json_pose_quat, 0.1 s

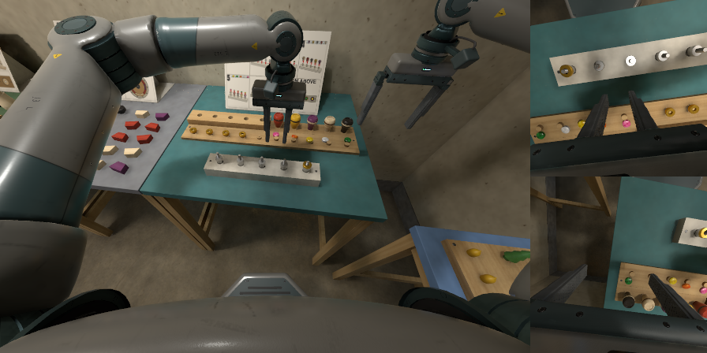R 567 -356 149, 0 1 -100, 13 99 1, 128. L 560 -39 94, 0 0 -100, 13 99 0, 42. Base. Camera 129 -2 471, 59 0 -80, 0 -100 0
{"right": {"position": [0.567, -0.356, 0.149], "rotation": [0.002, 0.063, 0.998, 0.003], "gripper": 0.128}, "left": {"position": [0.560, -0.039, 0.094], "rotation": [0.002, -0.067, -0.998, 0.000], "gripper": 0.042}, "base": [0.000, 0.000, 0.000]}

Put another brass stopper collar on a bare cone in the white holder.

{"left": {"position": [0.610, 0.019, 0.078], "rotation": [0.000, -0.067, -0.998, -0.001]}}
